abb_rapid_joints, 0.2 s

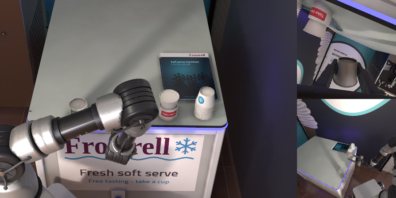R joints 39 62 25 127 -61 -70 148, 558 91 136, 78 62 -5, -61 75 -27, 56. Torso joints 255. Camera -323 -786 1269, 55 49 -68, 69 -72 4
MoveAbsJ [39.3,62.4,25.3,126.6,-60.9,-70.3,148.0], vmax, fine, tool0;
g_MoveTo 55.6;
Set_torso [254.9];

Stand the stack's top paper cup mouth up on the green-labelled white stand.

MoveAbsJ [39.7,69.2,26.5,130.4,-60.4,-71.1,153.6], vmax, fine, tool0;
g_MoveTo 54.3;
